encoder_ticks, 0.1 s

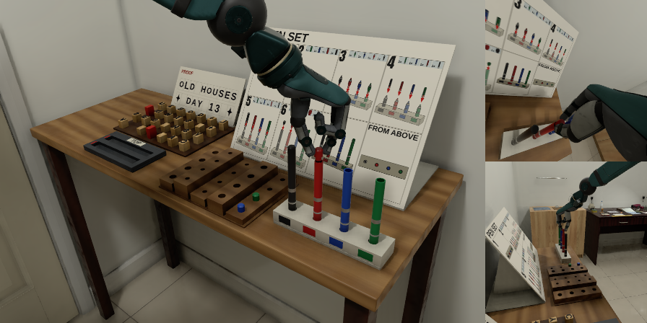R joints 23 37 87 19 0, 676 -247 963, 0 0 -100, 92 -39 0, 2, tips 15 34 124, 16 58 126, 6 44 66. Torso joints 605. Camera 322 -692 1257, 39 78 -48, 88 -48 -7
2311,2469,3035,2266,2050,2,15,34,124,16,58,126,6,44,66,605

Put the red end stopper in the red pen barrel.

2311,2471,3036,2263,2050,0,16,40,122,17,51,124,6,44,66,605
